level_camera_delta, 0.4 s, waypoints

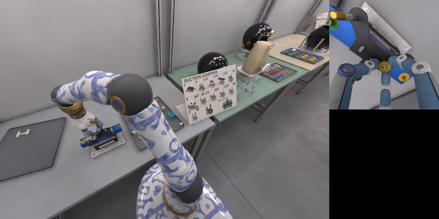R -359 538 336, 0 100 0, -75 0 -66, 21, tips 0 -18 147, 20 6 146, -12 11 146. Base. Head -30 47. Camera 657, 0 73 68, 100 0 0

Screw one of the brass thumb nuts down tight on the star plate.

R500500500500438500504t500499499i500505500m496499500 B500500500
